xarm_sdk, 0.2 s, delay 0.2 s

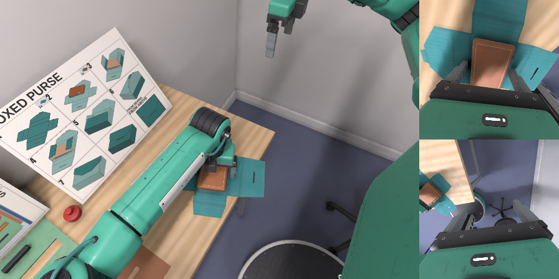R 445 -455 245, 0 0 -100, -2 -100 0, 110. L 465 -126 18, 0 1 -100, -92 -38 0, 97. Base. Camera 275 134 645, 34 -46 -82, -85 -52 -6
right.set_servo_cartesian([445.0, -454.9, 245.1, -179.9, 0.1, -1.0])
right.set_gripper_position(850)
left.set_servo_cartesian([465.5, -125.6, 17.6, -179.7, 0.3, -67.4])
left.set_gripper_position(753)
base.move(0.0, 0.0, 0.0)

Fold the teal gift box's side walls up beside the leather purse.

right.set_servo_cartesian([462.4, -420.9, 219.5, -180.1, -0.1, -7.5])
right.set_gripper_position(308)
left.set_servo_cartesian([463.7, -120.6, 33.4, -179.8, 0.3, -67.4])
base.move(0.0, -0.2, 0.0)
